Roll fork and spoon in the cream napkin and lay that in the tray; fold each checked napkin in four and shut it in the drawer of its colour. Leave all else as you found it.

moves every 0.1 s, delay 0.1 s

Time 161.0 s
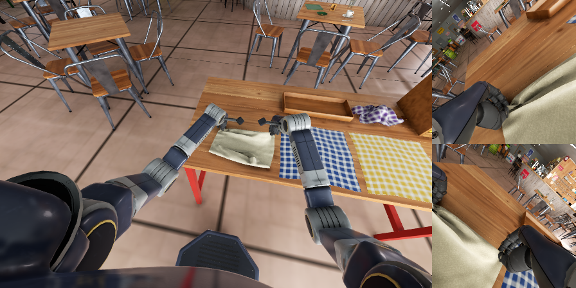C555 R563645371500600505514495599000t517545622i521557626m504554624r487551622l472553610e572618268 L505659389500600499477499403000t516452619i521440624m504442623r487441622l472439609e453613300 E512554

Li499512496l500502500
L498502498t502487494
Li500513496r500501500
hold
Lt502487494m500503500r500501500l500501500
Li499514495r500501500
Lt502486493r500501500
Lm501503499r500502500l500501500
Li500515495
hold
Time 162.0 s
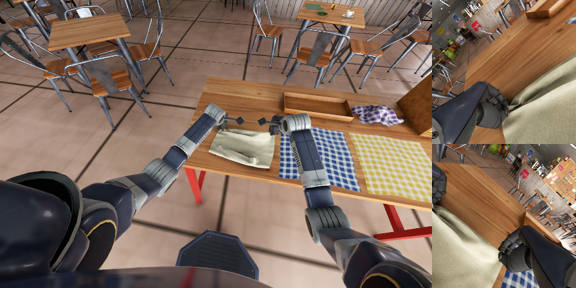C555 R563645371500600505514495599000t517545622i521557626m504554624r487551622l472553610e572618268 L505659389500600499477499403000t516451620i521440625m504444623r487445622l472442609e453613300 E512554

Lt502485493
Ll500501500
Lm500503499
hold
hold
Li498515494r500501500
Lt501485492
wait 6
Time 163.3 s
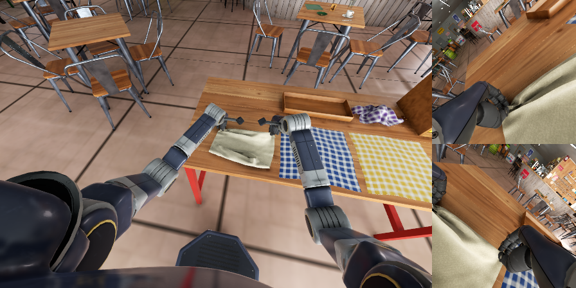C555 R563645371500600505514495599000t517545622i521557626m504554624r487551622l472553610e572618268 L505659389500600499477499403000t517451620i521440625m504444624r487446622l472443609e453613300 E512554

hold
hold
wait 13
R499499499 L499499497
R499498498 L498496496
R499497496 L498491497
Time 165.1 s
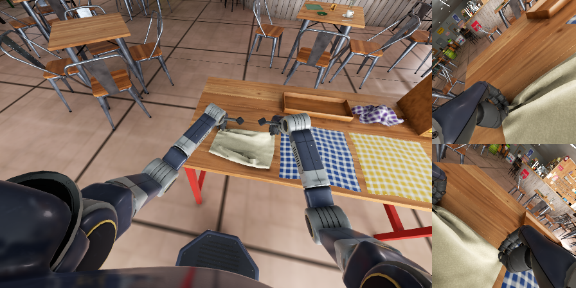C555 R563645371500600505514495599000t517545622i521557626m504554624r487551622l472553610e572618268 L505658388500600499477499403000t516451620i521440625m504444624r487446622l472443609e452613299 E512554

R499496495 L498488496
R499495495 L499487496i499516494
R499496495 L498488495
R498495494 L498489495
R498494493 L498490493501500500500
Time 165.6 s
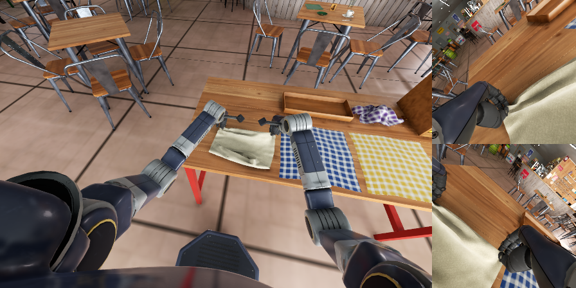C555 R562643369500600505514495599000t517545622i521557626m504554624r487551622l472553610e572618267 L504652386499600499477499403000t516451620i521440625m504444624r487446622l472443609e451614299 E512554

R497494490500501499500 L498489491
R497493488501502499500 L497488489502501499500
R497492486501502500500 L497488489503502499500
R497492485501502500500 L496489488503502499500
R497492486501503500500 L496489488503502499500
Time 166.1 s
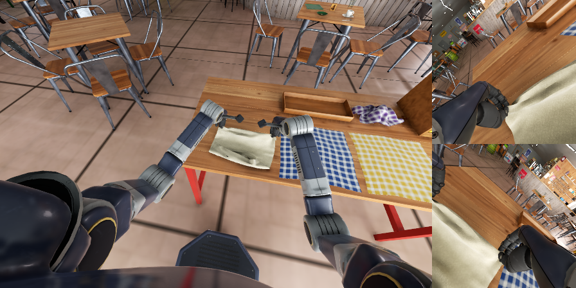C555 R561639363501600507517493598000t517545622i521557626m504554624r487551622l472553610e570621262 L503647382501600503475503403000t516451620i521440625m504444624r487446622l472443609e449617294 E512554

R497492486501503500500 L496490488503502500500
R497493487 L496491489502501500500
R497494488500502500500 L497492490502501499500
R498495490500502500500 L497494492502501499500e494502495
R498495492501502499500 L498495494m500504498
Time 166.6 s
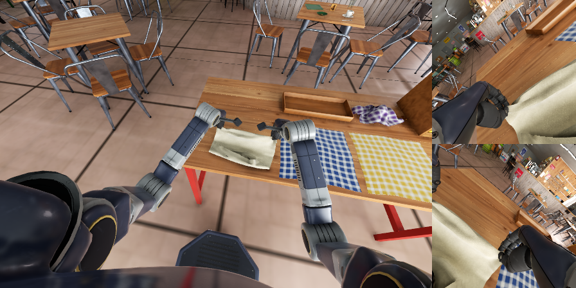C555 R560636357501600508522492597000t517545622i521557626m504554624r487551622l472553610e569623258 L501642376502600508473508404000t516451620i521440625m504444624r487446622l472443609e446620289 E512554

L499497497501501500500
R499499498500500500500
L500500499500500500500
hold
L499499499
